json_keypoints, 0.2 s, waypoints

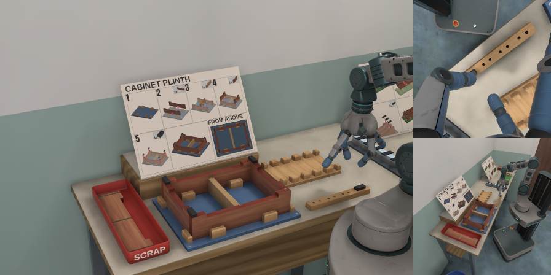R 146 -314 126, 1 1 -100, 77 -63 0, 34, tips 0 -26 158, 124 0 139, 0 26 158, -124 0 138. Base. Camera 140 1167 885, 28 -85 -44, -95 -31 -1
{"arm": {"points": [145.2, -314.6, 245.8, 125.5, -296.8, 125.8, 166.9, -330.7, 125.9], "thumb": [0.0, -26.2, 157.8], "index": [123.5, 0.0, 138.6], "middle": [0.0, 26.4, 157.8], "ring": [-123.7, 0.0, 138.5]}, "base": [0.0, 0.0, 0.000]}

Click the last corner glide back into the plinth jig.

{"arm": {"points": [126.8, -331.0, 232.9, 107.7, -312.5, 112.9, 146.6, -349.1, 112.9], "index": [123.8, 0.0, 138.5], "middle": [0.0, 26.7, 157.6], "ring": [-123.5, 0.0, 138.7]}, "base": [0.2, 0.0, 0.000]}
